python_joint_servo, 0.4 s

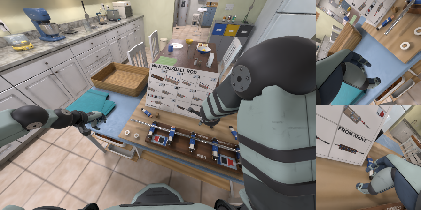R joints 145 -9 -1 128 19 11 62, 471 -269 897, 13 10 -99, 60 -80 0, 21, tips 12 16 105, 12 63 105, 5 36 62, -8 34 55. L joints 156 71 27 128 48 3 -59, 438 287 936, -1 0 -100, -94 35 1, 21, tips 12 -16 104, 12 -63 105, 5 -37 63, -9 -34 55. Torso joints 680. Base. Camera 133 0 1413, 68 -2 -73, -2 -100 0
right.servo_j([2.523, -0.163, -0.020, 2.232, 0.326, 0.186, 1.075])
right.gripper.move(0.021)
right.move_thumb(0.012, 0.016, 0.105)
right.move_index(0.012, 0.063, 0.105)
right.move_middle(0.005, 0.036, 0.062)
right.move_ring(-0.008, 0.034, 0.055)
left.servo_j([2.717, 1.236, 0.479, 2.238, 0.842, 0.061, -1.029])
left.gripper.move(0.021)
left.move_thumb(0.012, -0.016, 0.104)
left.move_index(0.012, -0.063, 0.105)
left.move_middle(0.005, -0.037, 0.063)
left.move_ring(-0.009, -0.034, 0.055)
torso.move(0.680)
base.move(0.000, 0.000, 0.000)

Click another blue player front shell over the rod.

right.servo_j([2.354, -0.152, -0.042, 1.939, 0.548, -0.242, 1.583])
left.servo_j([2.716, 1.235, 0.479, 2.239, 0.842, 0.062, -1.028])
left.move_ring(-0.009, -0.034, 0.054)
